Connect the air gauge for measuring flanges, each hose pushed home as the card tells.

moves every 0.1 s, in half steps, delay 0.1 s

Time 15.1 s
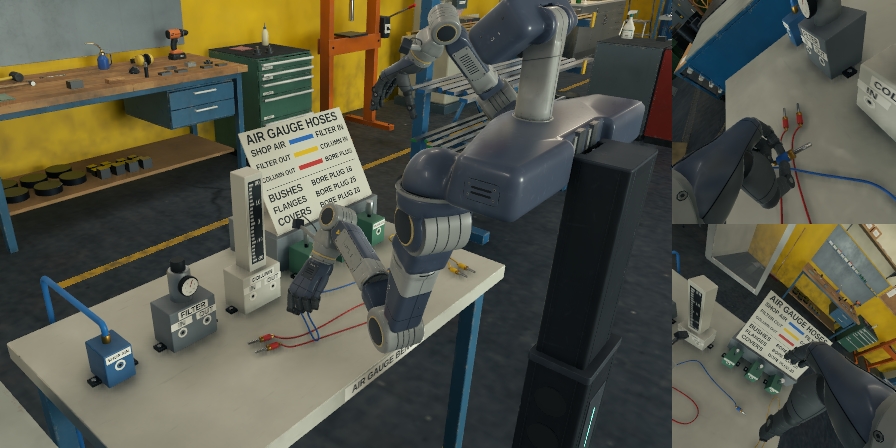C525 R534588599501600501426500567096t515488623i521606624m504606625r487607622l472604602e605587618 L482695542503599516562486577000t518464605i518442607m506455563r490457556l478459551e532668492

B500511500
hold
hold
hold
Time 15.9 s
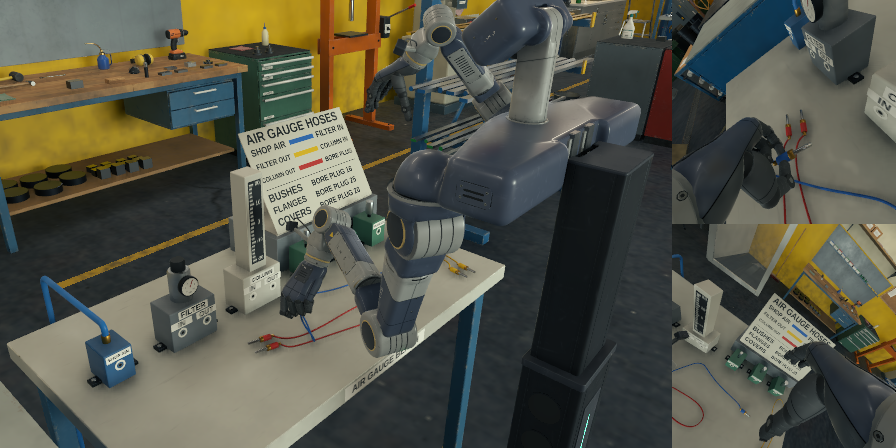C525 R531588597500600500426500567096t515488623i521606624m504606625r487607622l472604602e601587613 L479695539503599515562486577000t518464605i518442607m506455563r490457556l478459551e527668487

hold
hold
hold
hold
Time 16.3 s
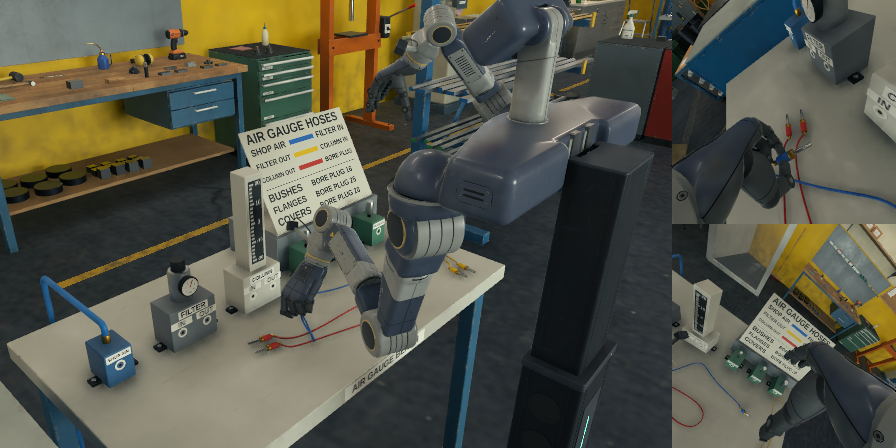C525 R532588597500600500426500567096t515488623i521606624m504606625r487607622l472604602e601587613 L480695540503599515562486577000t518464605i518442607m506455563r490457556l478459551e527668487

L489482489e517496514
L477466478e527494521
L457466458
L434476438
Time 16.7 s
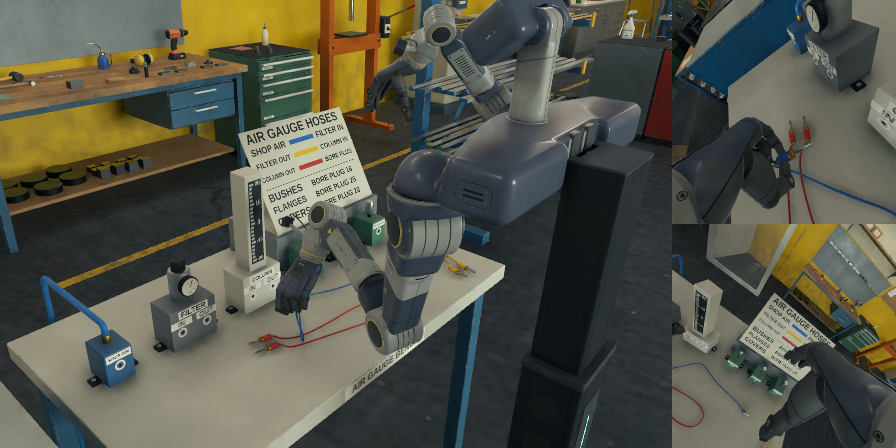C525 R532588597500600500426500567096t515488623i521606624m504606625r487607622l472604602e601587613 L476690537503599516563486577000t518464605i518442607m506455563r490457556l478459551e530667489

L416488423
L409496416
L406504413
L406510413
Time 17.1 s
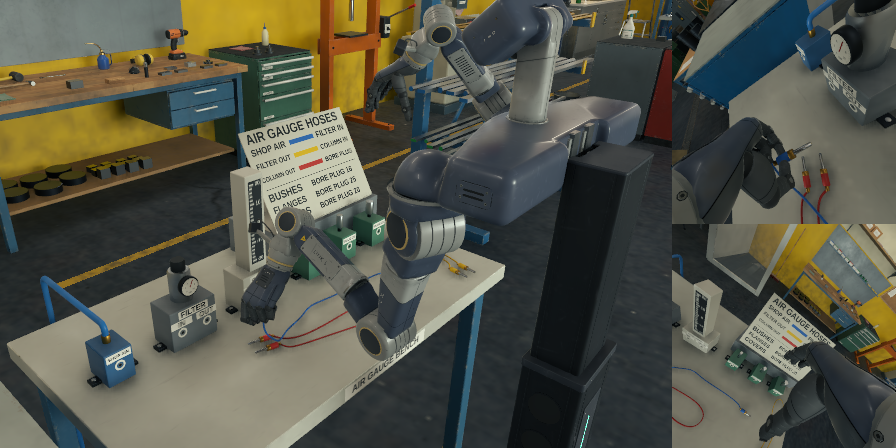C525 R532588597500600500426500567096t515488623i521606624m504606625r487607622l472604602e601587613 L458688520503599516562486577000t518464605i518442607m506455563r490457556l478459551e526668486

L405514414
L405518417
L405522420
L402522423
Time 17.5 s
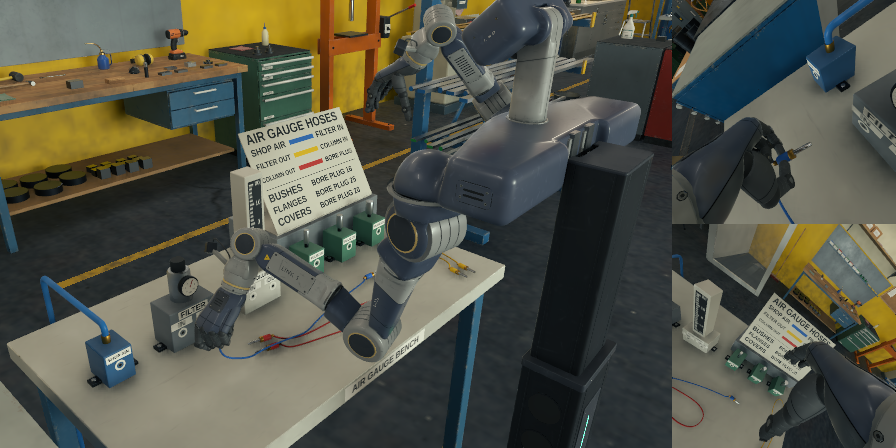C525 R532588597500600500426500567096t515488623i521606624m504606625r487607622l472604602e601587613 L436692502504599515562486577000t518464605i518442607m506455563r490457556l478459551e519667485

L402524429
L406526436
L416526448
L429524461
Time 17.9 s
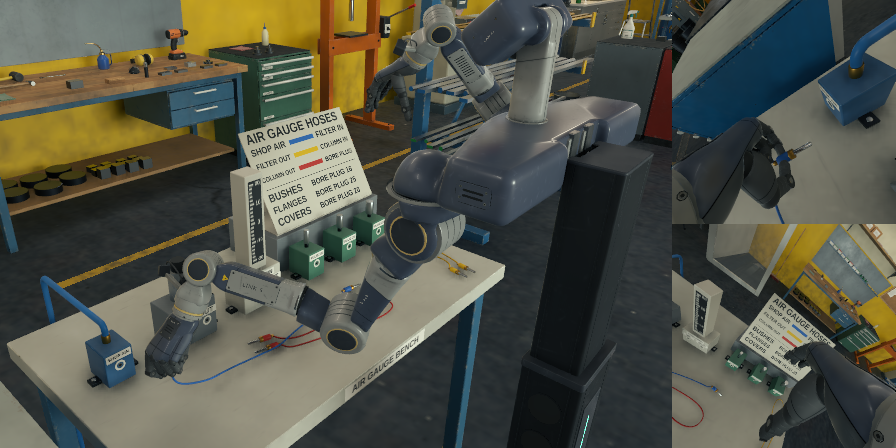C525 R532588597500600500426500567096t515488623i521606624m504606625r487607622l472604602e601587613 L415697487504599515562486577000t518464605i518442607m506455563r490457556l478459551e507663485

L443520478
L459516493
L479510502
hold
